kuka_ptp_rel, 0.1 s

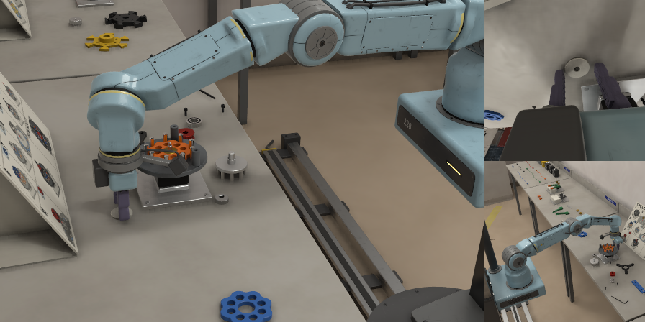R joints -10 78 -6 33 -17 82 -17, 774 108 19, 0 0 -100, 0 -100 0, 42. Torso joints 530. Base. Camera 921 1213 743, -26 -83 -49, -96 29 2

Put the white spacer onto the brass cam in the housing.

PTP_REL {A1 0.01, A2 0.04, A3 0.02, A4 0.12, A5 0.06, A6 -0.20, A7 0.06}
